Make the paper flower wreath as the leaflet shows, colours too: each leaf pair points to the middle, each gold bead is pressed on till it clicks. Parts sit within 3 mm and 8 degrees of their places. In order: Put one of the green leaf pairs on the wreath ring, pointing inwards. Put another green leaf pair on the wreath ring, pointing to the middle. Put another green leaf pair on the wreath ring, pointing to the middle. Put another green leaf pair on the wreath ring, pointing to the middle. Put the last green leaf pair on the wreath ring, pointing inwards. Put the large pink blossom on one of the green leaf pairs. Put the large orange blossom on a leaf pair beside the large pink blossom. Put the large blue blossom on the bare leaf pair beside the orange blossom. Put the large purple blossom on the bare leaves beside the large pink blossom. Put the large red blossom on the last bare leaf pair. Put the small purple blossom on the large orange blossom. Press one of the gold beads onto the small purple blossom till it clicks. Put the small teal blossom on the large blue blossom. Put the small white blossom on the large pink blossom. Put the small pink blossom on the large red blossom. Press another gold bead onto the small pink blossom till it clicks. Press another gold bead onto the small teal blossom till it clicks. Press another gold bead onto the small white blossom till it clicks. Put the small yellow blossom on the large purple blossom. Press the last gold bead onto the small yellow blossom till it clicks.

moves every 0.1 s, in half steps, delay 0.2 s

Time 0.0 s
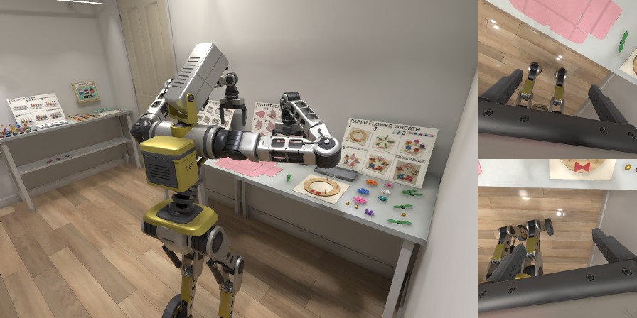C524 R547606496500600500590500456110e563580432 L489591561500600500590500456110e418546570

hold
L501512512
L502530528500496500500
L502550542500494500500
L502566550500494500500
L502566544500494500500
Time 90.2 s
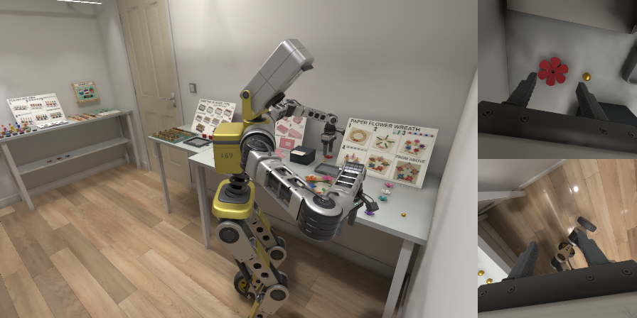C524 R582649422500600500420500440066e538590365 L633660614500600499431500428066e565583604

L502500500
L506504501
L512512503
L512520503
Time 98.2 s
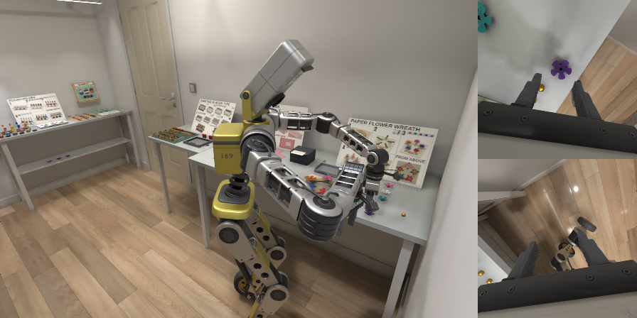C524 R582649422500600500420500440066e538591365 L627659469499600501455500411052e596586531

hold
hold
L500514500
L502528498500502498500
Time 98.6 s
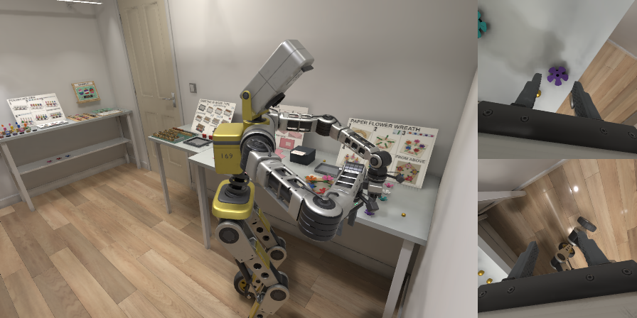C524 R582649422500600500420500440066e538591365 L629661468499600500456500410052e596588529

L502530498
L500522500500500500500
L500514500
L500508500
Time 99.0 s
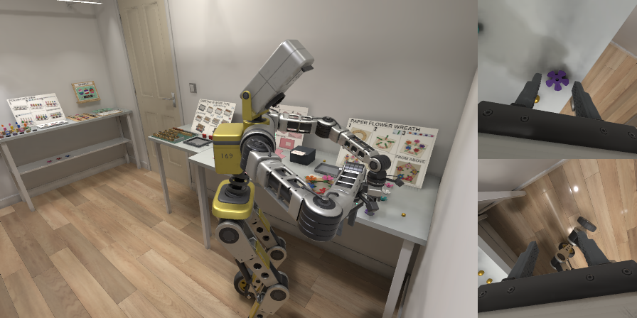C524 R582649422500600500420500440066e538591365 L629665467500600500455500411052e595590528

L500504500
hold
L500500500500500500480
L500500500
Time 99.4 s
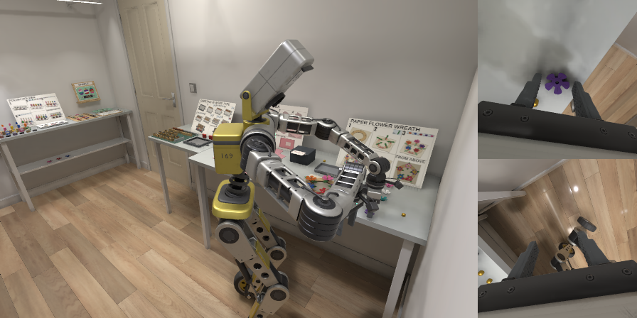C524 R582649422500600500420500440066e538591365 L629667467500600500456500410052e595592528

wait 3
L500500500500500500490
hold
hold
L498476502e503480508
L495454508e506464522
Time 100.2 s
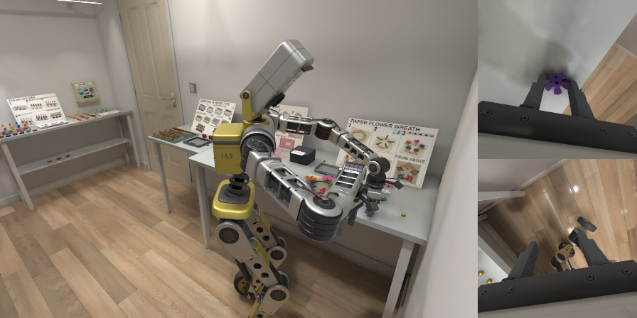C524 R582649422500600500420500440066e538591365 L629667468500600500456500410037e595592528

L481448536500496500500e511460555
L465458563500492500500e511458583
L455472582500490500500
L448490593500488502500
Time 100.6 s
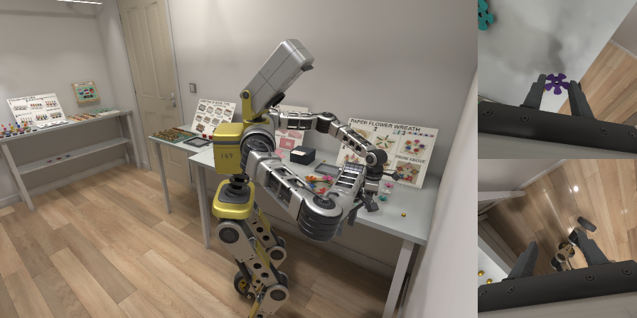C524 R582649422500600500420500440066e538590365 L626659473501600500457500410037e596586534

L444500595500486502500
L444500597500484502500
L444500597502484502500
L446500597502486502500e466486593
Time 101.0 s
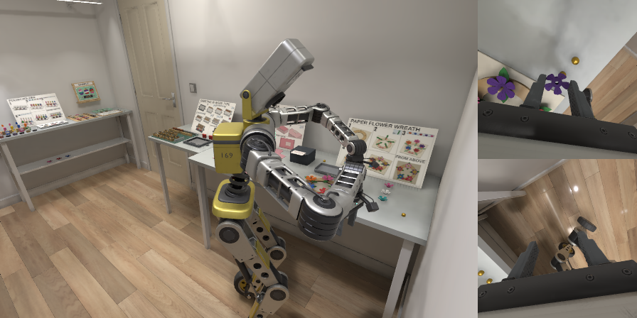C524 R582649422500600500420500440066e538590365 L614656492501600499466500406037e596580556

L446502595500486502500e458484594
L444502595500484502500
L444500597502484500500
L446502595502486500500
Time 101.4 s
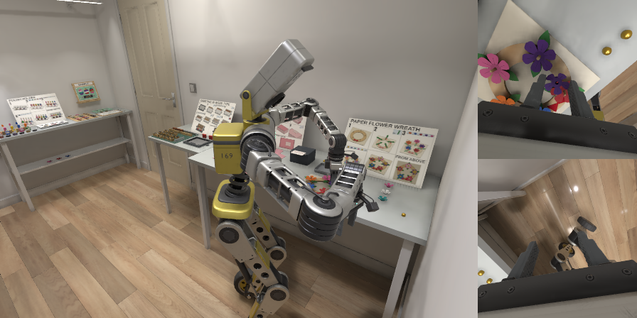C524 R582648422500600500420500440066e538591365 L602656513500600499477500403037e588577577

L451500586500486502500
L458502576500486502500
L467502557502490500500
L477502538502492500500
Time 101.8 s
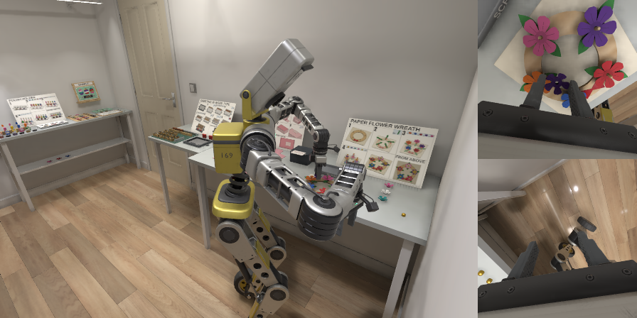C524 R582649422500600500420500440066e538590365 L591656533500600499488499401037e573578597

L490502521
hold
hold
hold
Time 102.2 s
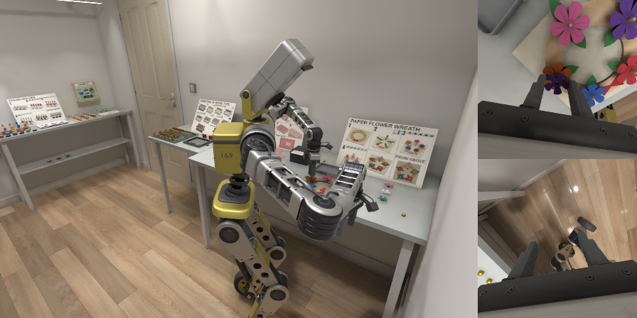C524 R582649422500600500420500440066e538590365 L587656540500600500493500400037e563579605

L500502500
L500506500
L500510500
L500510500
L500510500
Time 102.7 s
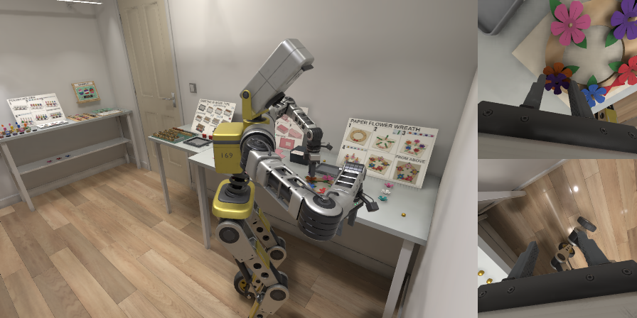C524 R582649422500600500420500440066e538590365 L587657540500600500493500400037e564580604

L500508500
L500508500
L500508500
L500510500
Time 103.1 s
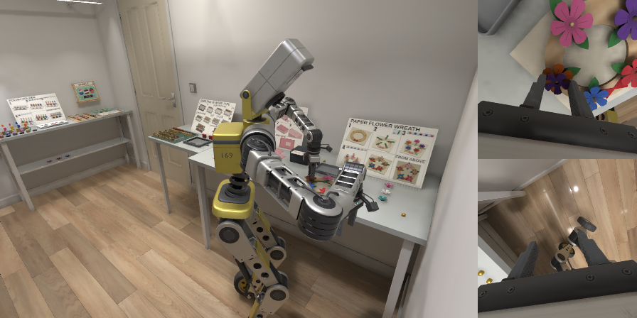C524 R582649422500600500420500440066e538590365 L587659540500600500493500400037e564580604

L500510500
L500506500500502500515
hold
hold
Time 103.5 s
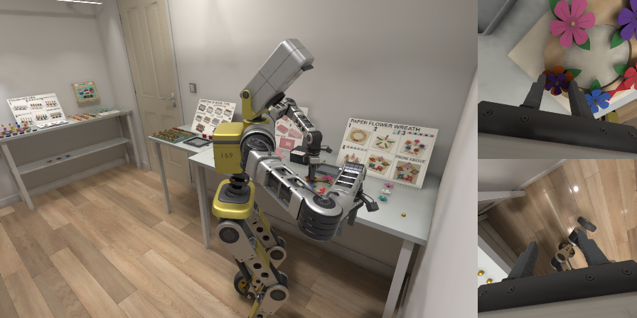C524 R582649422500600500420500440066e538590365 L587661540500600500493500400037e565581604

hold
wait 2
L507488509
L516476525500500500474
L530478552
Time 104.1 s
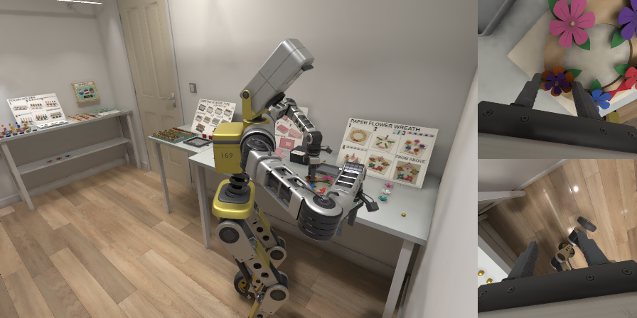C524 R582649422500600500420500440066e538590365 L587661540500600500492500400052e565581604

L544490573
L553496586
L554500590
L554500590
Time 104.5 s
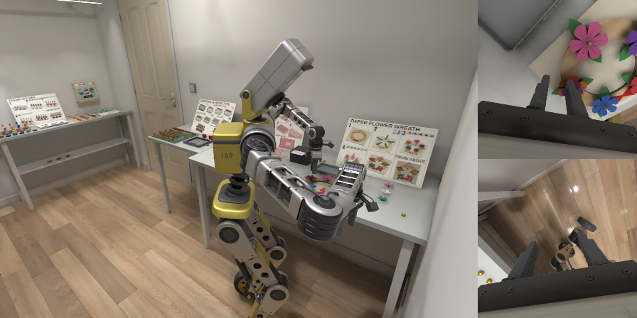C524 R582649422500600500420500440066e538590365 L593657550500600500492500400026e557581609

L556500590e485496507
L556500592e492494503
L556502592
L554502590
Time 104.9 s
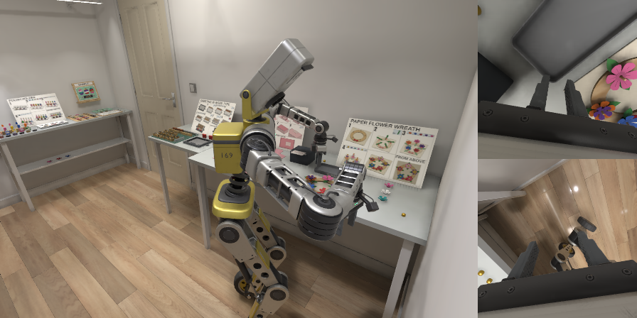C524 R582648422500600500420500440066e538590365 L605657570500600500492500400026e550581612

L554500588
L551502580
L544506571
L532512549
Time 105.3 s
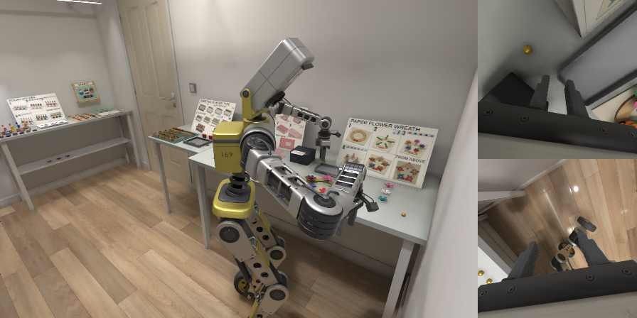C524 R582649422500600500420500440066e538590365 L617657590500600500492500400026e552581611

Re500500498 L521516530e519498490
L509512515
hold
hold
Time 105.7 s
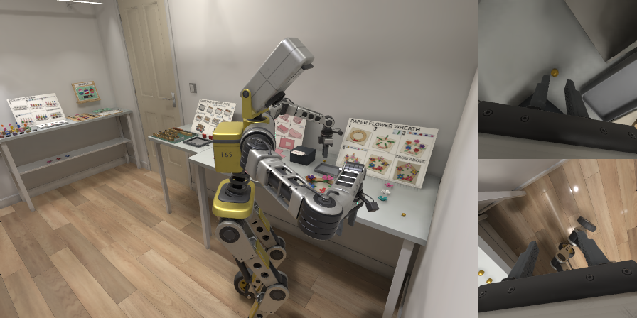C524 R582649422500600500420500440066e538590365 L624660602500600500492500400026e557581609

hold
L498516500
L498530500
L500530500
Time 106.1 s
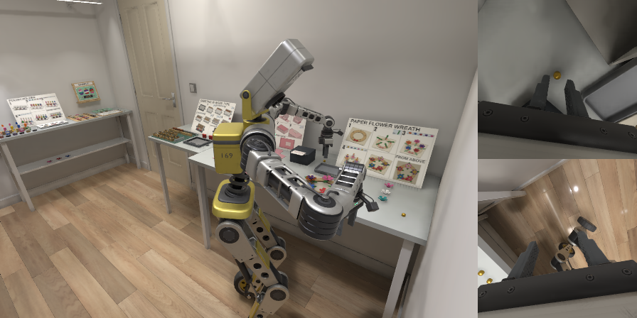C524 R582648422500600500420500440066e538590365 L625661602500600500492500400026e557581608

L500522500
L500514500
L500508500
hold
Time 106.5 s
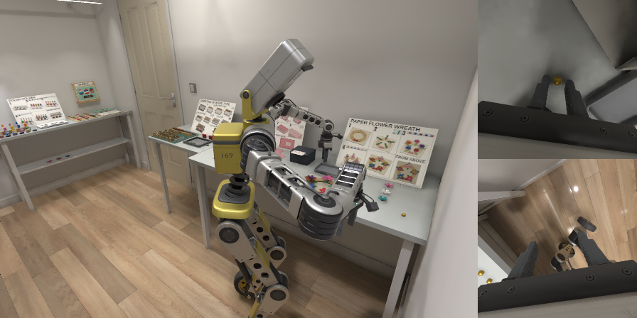C524 R582649422500600500420500440066e538590365 L624667602500600500492500400026e558582608

hold
L500500500500500500481
hold
hold
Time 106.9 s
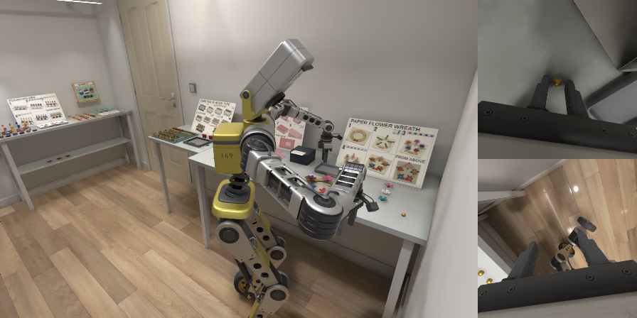C524 R582649422500600500420500440066e538590365 L625667602500600500492500400026e559583607

hold
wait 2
L500480500
L496460494
L484450473
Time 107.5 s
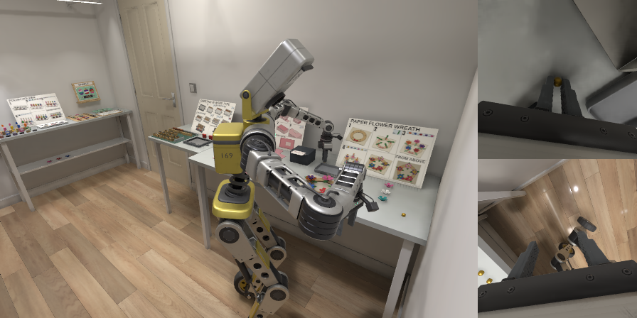C524 R582649422500600500420500440066e538590365 L624667602500600500492500400013e559583607

L470454450
L458470431
L451486422
L449496420
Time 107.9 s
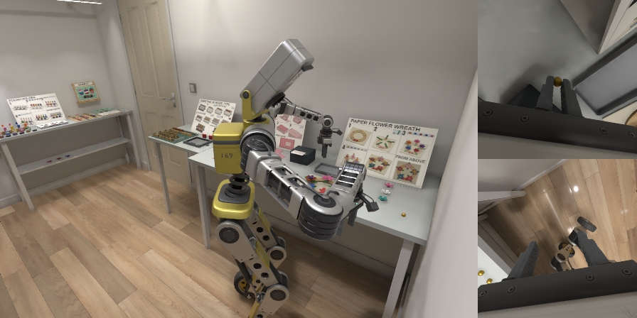C524 R582649422500600500420500440066e538590365 L620657595501600501492501400013e554581610

L449500418
L449502418e500496498
Re500506500 L451500418e508492499
L451500418
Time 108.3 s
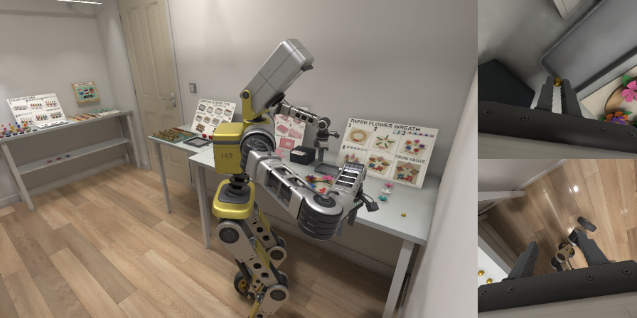C524 R582649422500600500420500440066e538590365 L609656577500600501492501400013e549581612

L449500418
L449500418
L451500420
L456500425
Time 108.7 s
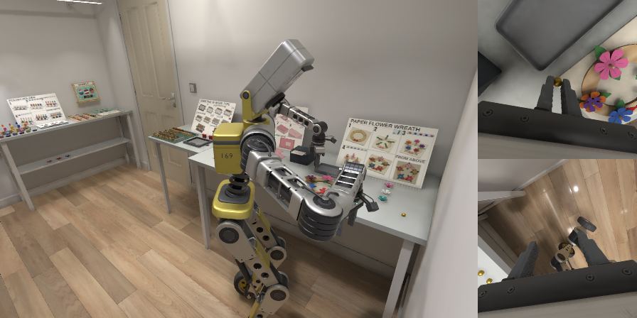C524 R582649422500600500420500440066e538591365 L598656559500600501492501400013e552580611

L460502435
L470502450
L479502466e525490486
L491502483e513492493
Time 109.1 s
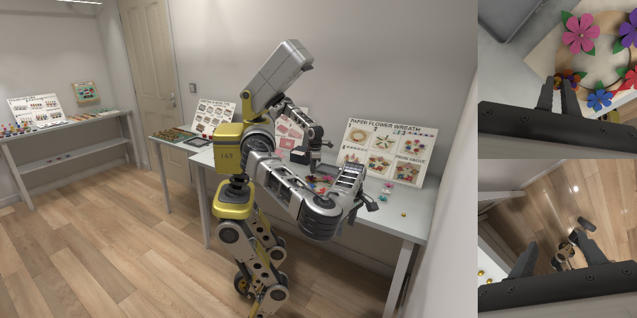C524 R582649422500600500420500440066e538590365 L589656543500600501492501400013e560580607

hold
L500500500
hold
L500500500
L500504500
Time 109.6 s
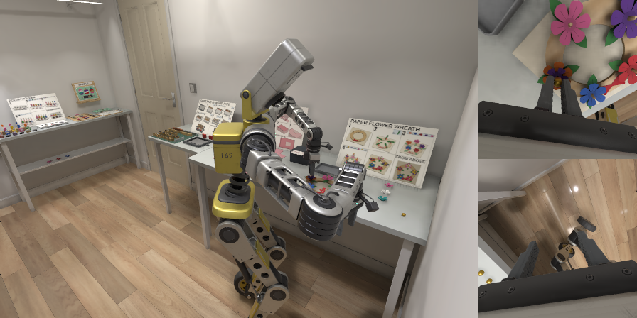C524 R582649422500600500420500440066e538590365 L587656540500600500492500400013e563579605

L500508500
L500510500
L500510500
L502510500
L502510500
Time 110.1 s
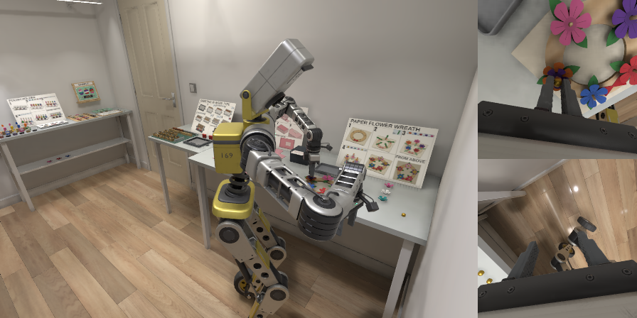C524 R582649422500600500420500440066e538590365 L587658540500600500492500400013e564579604

L502510500
L502510500
hold
hold
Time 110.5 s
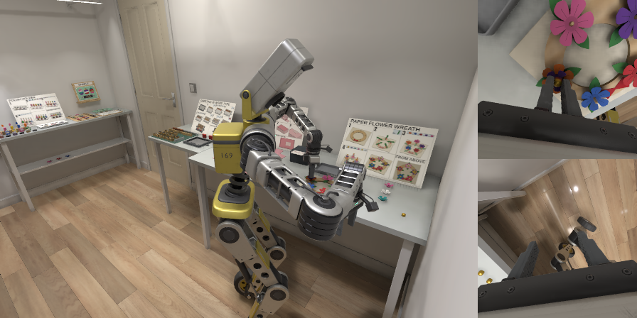C524 R582648422500600500420500440066e538590365 L587660540500600500492500400013e564580604

L502504500
L502502500
hold
hold
L500500500
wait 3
L502500500500500500514
hold
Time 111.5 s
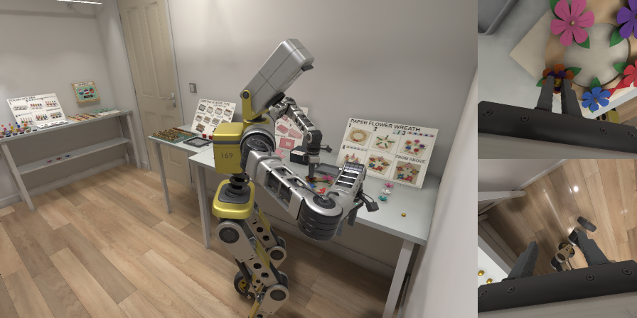C524 R582649422500600500420500440066e538590365 L587660540500600500492500400013e564580604

hold
hold
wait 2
R500476500 L500460500
R500456500 L500422500
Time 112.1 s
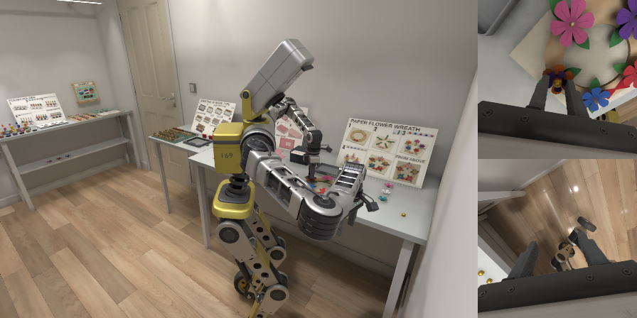C524 R582649422500600500420500440066e538590365 L587660540500600500492500400027e564580604

R500466500 L500416500
L500432500
L500462500
L500488500
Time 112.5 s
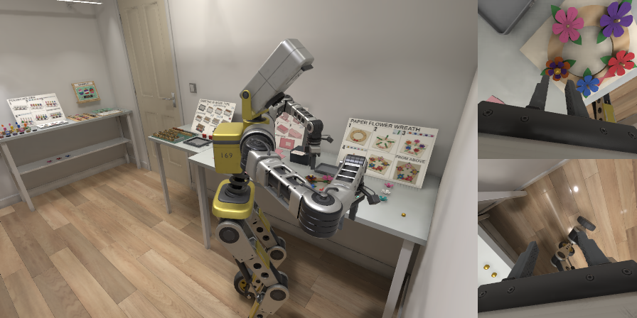C524 R582642422500600500420500440066e538588364 L587645540500600500492500400027e561577606

hold
hold
hold
B500500505
B501500515
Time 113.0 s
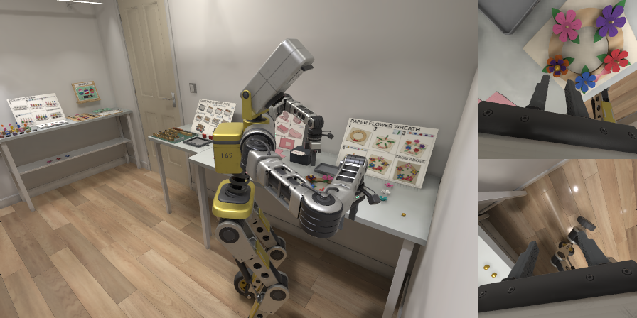C524 R582642422500600500420500440066e538588364 L587642540500600500492500400027e560575606

B502500527
B503500537
R500500502 L498500500 B504500546
L498500500500498500500 B504500554
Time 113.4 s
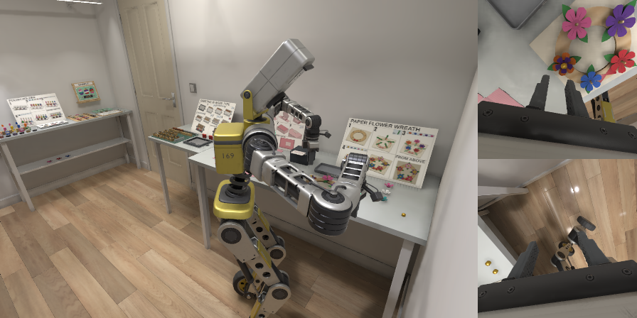C524 R587642426500600500424500436066e544588366 L584642545500600500498500400027e556575609

R502500502 L500500502 B505500562
B505501568
B506501573
B506500577
